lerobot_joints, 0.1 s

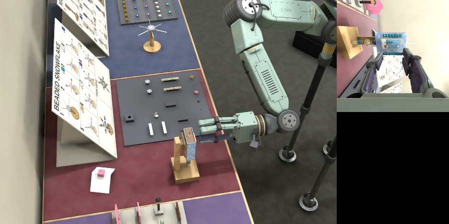R joints 0 110 -119 118 -161 107 36, 744 322 137, 100 0 0, 0 0 100, 49. Torso joints 617. Base. Camera 980 1059 1110, -11 -65 -75, -98 17 0
{"j1.pos": 0.3, "j2.pos": 110.4, "j3.pos": -118.7, "j4.pos": 117.8, "j5.pos": -161.4, "j6.pos": 106.6, "j7.pos": 35.8, "grip.pos": 41, "t1.pos": 616.6, "forward.pos": 0.0, "left.pos": 0.0, "turn_left.pos": 0.0}

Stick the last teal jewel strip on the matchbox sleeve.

{"j1.pos": 0.4, "j2.pos": 110.3, "j3.pos": -118.8, "j4.pos": 117.4, "j5.pos": -161.6, "j6.pos": 106.2, "j7.pos": 35.8, "grip.pos": 38, "t1.pos": 616.6, "forward.pos": 0.0, "left.pos": 0.0, "turn_left.pos": 0.0}
